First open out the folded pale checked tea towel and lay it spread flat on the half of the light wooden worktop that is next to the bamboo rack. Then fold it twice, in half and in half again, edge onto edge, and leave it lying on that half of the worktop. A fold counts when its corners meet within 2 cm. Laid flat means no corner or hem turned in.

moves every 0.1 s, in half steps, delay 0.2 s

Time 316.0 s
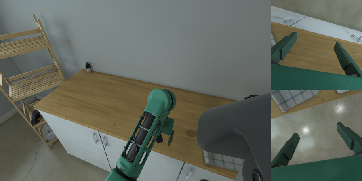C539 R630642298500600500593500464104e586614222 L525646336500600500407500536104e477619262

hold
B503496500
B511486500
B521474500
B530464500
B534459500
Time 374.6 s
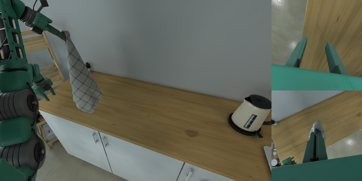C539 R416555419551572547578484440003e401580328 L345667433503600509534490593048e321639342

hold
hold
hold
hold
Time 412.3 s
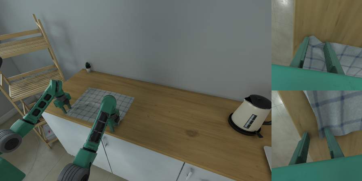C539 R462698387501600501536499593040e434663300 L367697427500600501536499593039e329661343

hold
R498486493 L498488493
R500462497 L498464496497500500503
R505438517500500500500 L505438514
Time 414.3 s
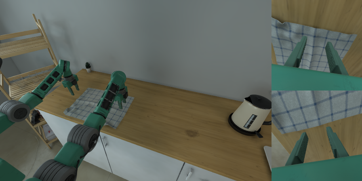C539 R475677420502600504536495593050e444632329 L377677458502600504536495593050e340633369

R478538447497502500500 L475538435496500502500
R473542443496500502500 L473540428496500502500
R474542442496500502500 L472542425496500502500
R476544443496500502500 L472542425496500502500
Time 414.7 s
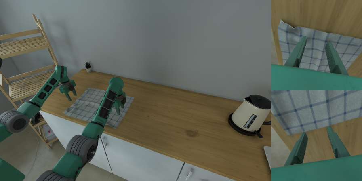C539 R471684410501600503536497593053e441645321 L372684445501600503536497593050e335647359

R478544447496500502500 L475542432496500502500
R483542464 L481542452496500502500e484528459
R490542480497500500500 L490544474e490516474
R497534495 L496534492
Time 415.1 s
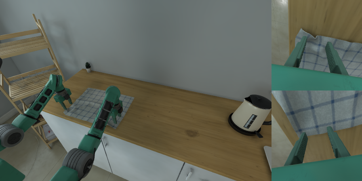C539 R466693399500600501536499593053e438654312 L367693431500600501536499593050e331657348

R500524500499500502496 L500524497500500500505
R500516500500500500500
R500514497500500500490 L498508493497500500510
R501516498 L496506492
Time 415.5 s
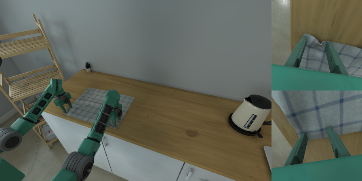C539 R466697398499600500536500593053e437656311 L367697430500600501536499593050e330659346

R502516501501500498490 L496506492500500500513
R502514504501500498490 L497508490
R500514503500500500490 L496510489499500502505
R502514504 L496508489
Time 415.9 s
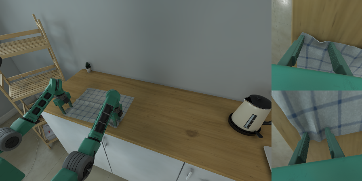C539 R466698399500600500536500593036e437656311 L366696429500600501536499593064e329659345

R503512502501500498494 L496508489
R502514501
R500514503501500498493
R502514504 L498498496
